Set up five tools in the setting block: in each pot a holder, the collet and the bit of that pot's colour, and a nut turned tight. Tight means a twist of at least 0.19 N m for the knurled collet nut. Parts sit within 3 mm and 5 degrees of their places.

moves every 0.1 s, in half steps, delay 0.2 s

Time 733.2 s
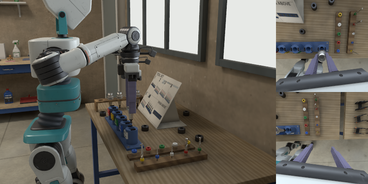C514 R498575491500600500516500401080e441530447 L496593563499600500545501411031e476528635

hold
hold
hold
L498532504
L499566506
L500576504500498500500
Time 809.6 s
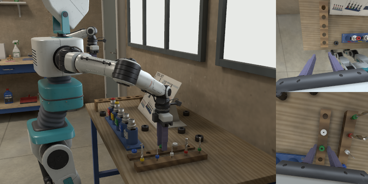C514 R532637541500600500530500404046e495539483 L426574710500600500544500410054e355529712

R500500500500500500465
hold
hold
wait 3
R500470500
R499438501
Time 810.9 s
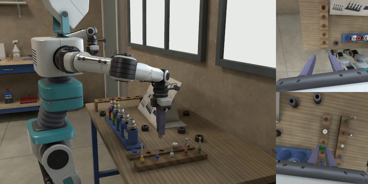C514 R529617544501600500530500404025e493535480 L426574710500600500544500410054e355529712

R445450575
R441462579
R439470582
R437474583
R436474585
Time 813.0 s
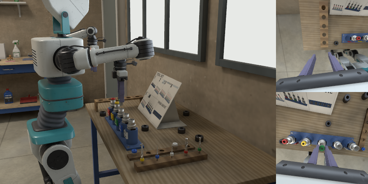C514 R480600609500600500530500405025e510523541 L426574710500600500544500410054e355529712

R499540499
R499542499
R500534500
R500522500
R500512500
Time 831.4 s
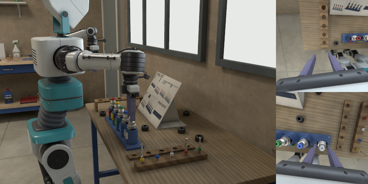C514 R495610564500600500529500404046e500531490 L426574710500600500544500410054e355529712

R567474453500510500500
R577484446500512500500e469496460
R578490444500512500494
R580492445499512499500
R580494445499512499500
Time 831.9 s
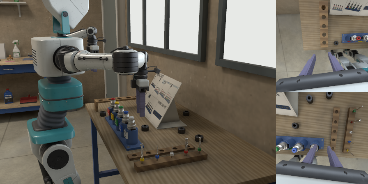C514 R509601555499600500524500403046e494529481 L426574710500600500544500410054e355530712

R580498445499512499500
R580500445499512499500
R580506445499512499500
R578514444500510497500
R577524446500510497500
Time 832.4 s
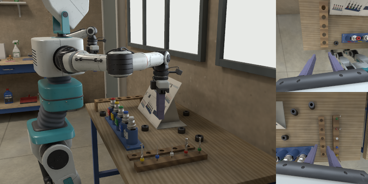C514 R531600540499600500512500401040e490530477 L426574710500600500544500410054e355530712

R573534450499512499500e513502515
R565552459499512499500e518504519
R552566467500512497500e518512519
R533572479500510497500e514514518
R517566491500508497500
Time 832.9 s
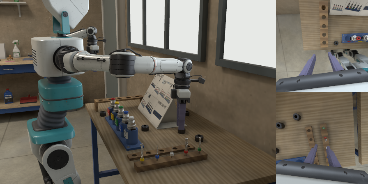C514 R552608525499600500501500400040e493531480 L426574710500600500544500410054e355529712

R507550498
R501532499499502499500
R500516500
hold
hold
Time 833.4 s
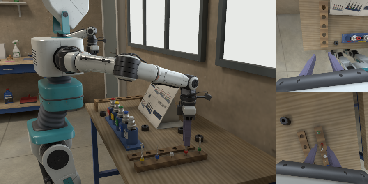C514 R556624522500600500495500400040e496535483 L426574710500600500544500410054e355530712

hold
hold
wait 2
R499520499
R499540499
R500544500
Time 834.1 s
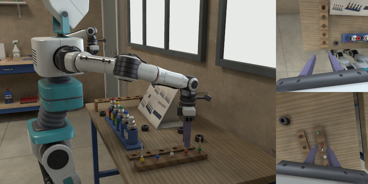C514 R556625522500600500495500400040e496535484 L426574710500600500544500410054e355530712

R500536500
R500522500
R500512500
hold
hold
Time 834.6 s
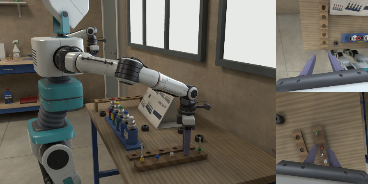C514 R556634522500600500495500400040e497538486 L426574710500600500544500410054e355530712

R500500500500500500460
hold
hold
hold
hold
hold
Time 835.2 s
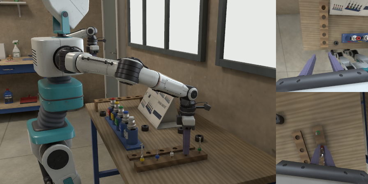C514 R556634522500600500495500400015e497538486 L426574710500600500544500410054e355530712

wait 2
R500470500
R499438501
R495412506
R491402513500500500500
R481404529
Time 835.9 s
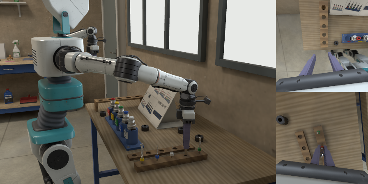C514 R556625522500600500495500400015e496536484 L426574710500600500544500410054e355530712

R468414547
R457432561e502476504
R448448572
R443462580
R441474585
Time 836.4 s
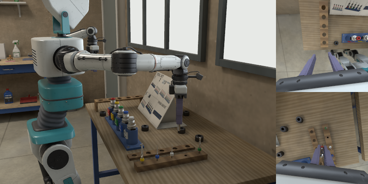C514 R548602534501600500495500400015e494530481 L426574710500600500544500410054e355530712

R440480586
R440482586
R440482586e524478541
R440482586
R440480586
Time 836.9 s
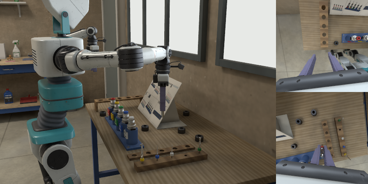C514 R531595558500600500495500400015e499527488 L426574710500600500544500410054e355530712

R440482586
R439482585
R439482585
R440480586e519480577
R440482586e514476583
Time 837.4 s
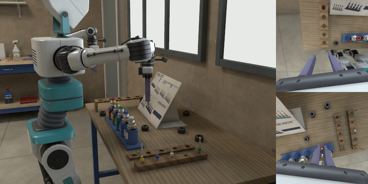C514 R514590581500600499495499400015e506521505 L426574710500600500544500410054e355530712

R440482586e508476586
R441482585
R441480585
R440480586
R440480586
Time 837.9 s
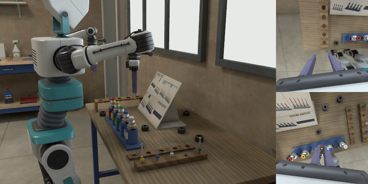C514 R498585605500600499495499400015e510515529 L426574710500600500544500410054e355530712

R440482586
R441482585
R441482585e464484587
R440486586
R440492586
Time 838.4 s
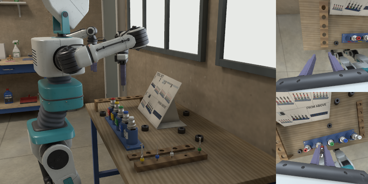C514 R481580629500600499495499400015e505512556 L426574710500600500544500410054e355530712

R441510582
R447530576
R464548554
R481560529
R495550512
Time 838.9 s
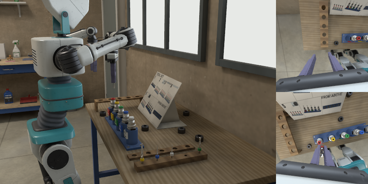C514 R465583651500600499495499400015e491513579 L426574710500600500544500410054e355530712

R500532503
R500516500
hold
hold
hold
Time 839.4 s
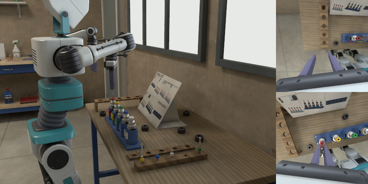C514 R464593654500600500495500400015e489519583 L426574710500600500544500410054e355530712

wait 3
R500516500
R500532500
R500532500
R500522500
R500512500
hold
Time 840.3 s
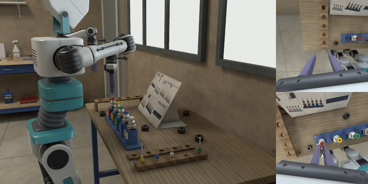C514 R464598654500600500495500400015e490521584 L426574710500600500544500410054e355530712

hold
hold
R500508500
R500518500
R500526500
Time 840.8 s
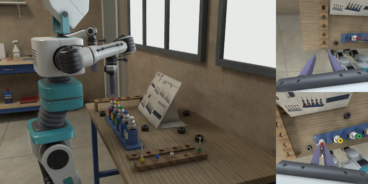C514 R464600654500600500495500400015e490522584 L426574710500600500544500410054e355530712

R500530500
R500524500
R500516500500500500525
R500508500
hold
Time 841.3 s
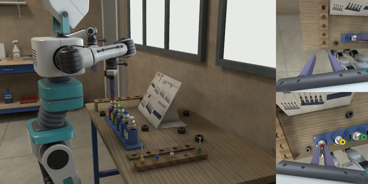C514 R464607654500600500495500400015e490526584 L426574710500600500544500410054e355530712

hold
hold
hold
hold
hold
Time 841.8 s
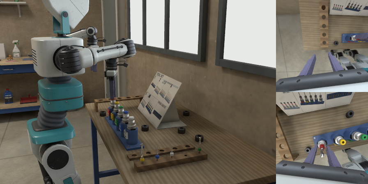C514 R464607654500600500495500400040e490526585 L426574710500600500544500410054e355530712

R500470500
R501438499
R503416494
R504406487
R508408467e513442465
R515418448
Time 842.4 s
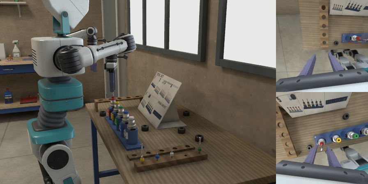C514 R464593653500600500495500400040e490520583 L426574710500600500544500410054e355530712

R521442427
R527466411
R530488402
R529504400
R529512400
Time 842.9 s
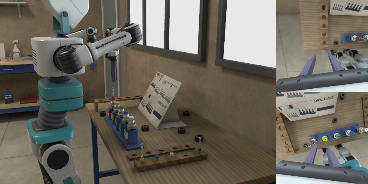C514 R470576634500600501495501400040e498508567 L426574710500600500544500410054e355530712

R529514400
R529514400
R529514400e515508397
R529514400
R529514400
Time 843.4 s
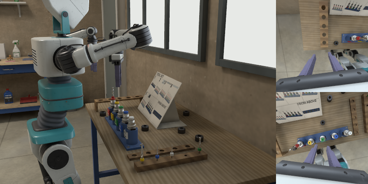C514 R478579607500600501495501400040e508510540 L426574710500600500544500410054e355530712

R529514400
R529514400
R531514401e472524388
R529514400e461526388
R529512400e451532390
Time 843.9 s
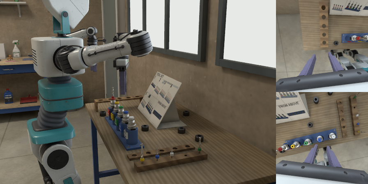C514 R486582579500600501495501400040e507516509 L426574710500600500544500410054e355530712

R531512401e442532398
R531512401
R528514401
R529514400
R529512400
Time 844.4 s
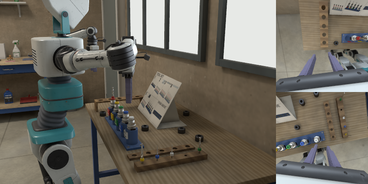C514 R494585552500600501495501400040e491524479 L426574710500600500544500410054e355530712

R531512401
R531516401
R530526402
R528538407e429528473
R526556418
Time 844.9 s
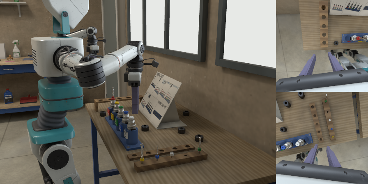C514 R502590524500600501495501400040e468535461 L426574710500600500544500410054e355530712

R521572433
R515586451
R511594470
R505588486e501498501
R503574494e504504501
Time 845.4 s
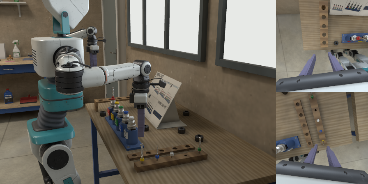C514 R508609506499600500495500400040e452539456 L426574710500600500544500410054e355530712

R501552499
R500532500
R500516500
hold
hold
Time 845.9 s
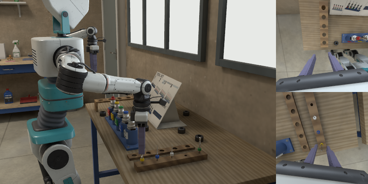C514 R508624505500600500495500400040e454539456 L426574710500600500544500410054e355529712

hold
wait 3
R499520501
R500540503
R500542503
R500534500
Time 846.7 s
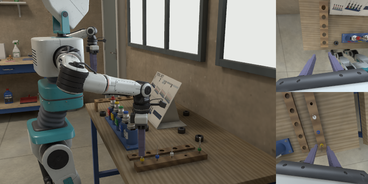C514 R508627505500600500495500400040e455538456 L426574710500600500544500410054e355529712

R500522500
R500512500
R500506500
hold
hold
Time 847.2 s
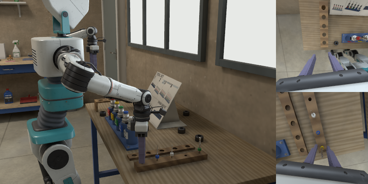C514 R508634505500600500495500400040e458537457 L426574710500600500544500410054e355529712

R500500500500500500460
hold
hold
hold
hold
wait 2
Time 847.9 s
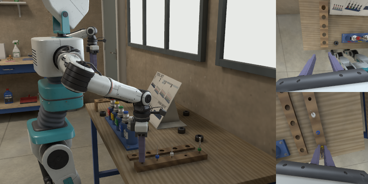C514 R508634505500600500495500400015e458537457 L426574710500600500544500410054e355529712

hold
R500470500
R500436503
R498414509e476510494
R498404520e487512496
R495408541
R491420563
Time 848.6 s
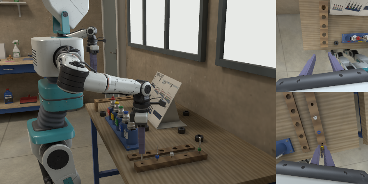C514 R508622506500600500495500400014e454538456 L426574710500600500544500410054e355529712

R489434580
R489448593
R487462600
R486472601
R485478603
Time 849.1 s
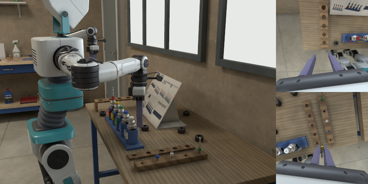C514 R506601524500600499495499400014e466536460 L426574710500600500544500410054e355529712

R483480604
R483482604e581466580
R481482604e573460586
R476482603
R473482603
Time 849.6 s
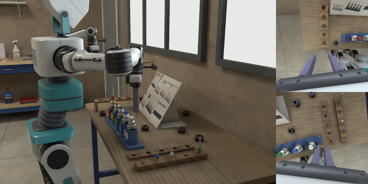C514 R501595553500600499495499400014e491527479 L426574710500600500544500410054e355530712

R471482600
R469482599e537474602
R466482599e527472604
R463482599e519476607
R462482598e509478609
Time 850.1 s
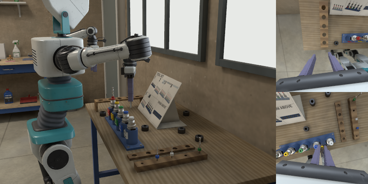C514 R494590581500600499495499400014e507518508 L426574710500600500544500410054e355530712

R458484597e500480606
R456484595
R456486595
R455494597
R457504594
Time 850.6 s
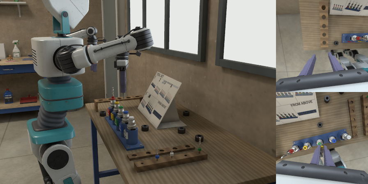C514 R482585608500600499495499400014e508512539 L426574710500600500544500410054e355530712

R467520575
R475534553
R488536527
R499530507
R501516499
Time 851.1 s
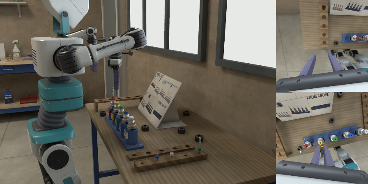C514 R472589630500600499495499400014e502514563 L426574710500600500544500410054e355530712

R501504499
hold
hold
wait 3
R500518500
R500534500e500508503
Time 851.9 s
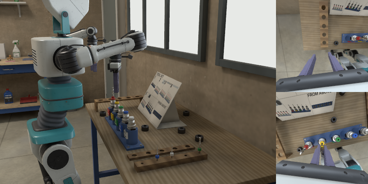C514 R472593631500600500495500400014e503517563 L426574710500600500544500410054e355530712

R499532499e500508503
R500520500
R500512500
hold
hold
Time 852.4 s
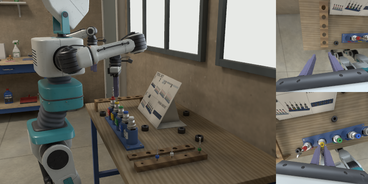C514 R472599631500600500495500400014e503519564 L426574710500600500544500410054e355530712

hold
R500508500
R500518500
R500526500
R500530500
R500524500
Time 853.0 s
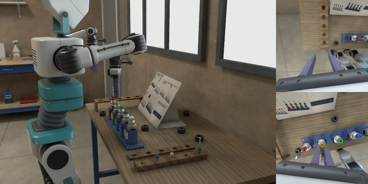C514 R472601631500600500495500400014e503520564 L426574710500600500544500410054e355530712

R500516500501500499525
hold
R500502500
hold
hold
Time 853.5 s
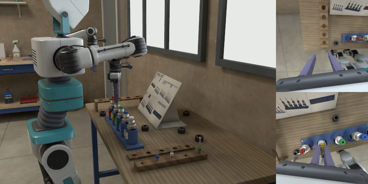C514 R472607631501600500495500400018e503523565 L426574710500600500544500410054e355530712

hold
hold
hold
R511476494
R526456489
R557462476
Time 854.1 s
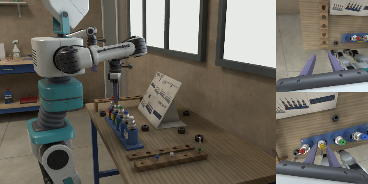C514 R472607631500600500495500400039e503523565 L426574710500600500544500410054e355530712

R585478466
R597488462499500501500
R599494460
R599498460
R599498460
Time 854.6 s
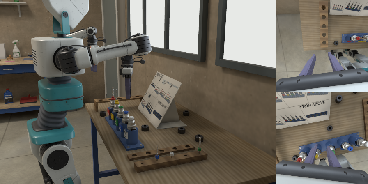C514 R492599623500600500495500400039e508520552 L426574710500600500544500410054e355530712

R597500459
R597500456e505500459
R594500450
R591500445
R586502438
